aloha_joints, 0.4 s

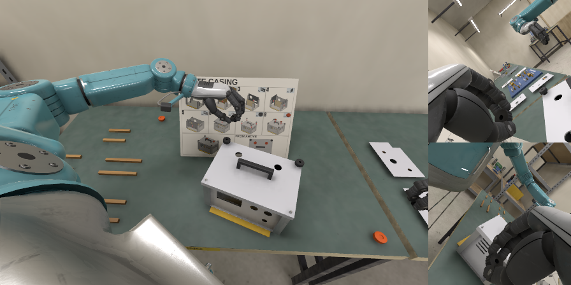R joints 81 29 -69 51 128 -100 -93, 495 -164 1090, -16 29 -94, -47 82 33, 16, tips 15 31 123, 23 61 125, 6 63 125. L joints 42 74 -44 99 141 -43 -70, 477 280 1091, 24 -50 -83, -45 70 -56, 15, tips 15 -33 124, 24 -62 124, 7 -65 125. Torso joints 385. Base. Head 39 47. Camera 106 51 1442, 54 43 -73, 63 -78 0
[0.724, 1.290, -0.761, 1.723, 2.469, -0.753, -1.216, 0.16, 0.015, -0.033, 0.124, 0.024, -0.062, 0.124, 0.007, -0.065, 0.125, 1.407, 0.514, -1.202, 0.897, 2.241, -1.753, -1.623, 0.16, 0.015, 0.031, 0.123, 0.023, 0.061, 0.125, 0.006, 0.063, 0.125, 0.385, 0.000, 0.000, 0.000, 0.677, 0.812]

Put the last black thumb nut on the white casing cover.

[0.727, 1.289, -0.763, 1.726, 2.465, -0.752, -1.211, 0.01, 0.017, -0.055, 0.115, 0.022, -0.053, 0.121, 0.006, -0.051, 0.119, 1.406, 0.518, -1.201, 0.902, 2.241, -1.751, -1.623, 0.01, 0.015, 0.049, 0.117, 0.022, 0.054, 0.123, 0.006, 0.051, 0.120, 0.385, -0.002, -0.044, 0.224, 0.676, 0.812]
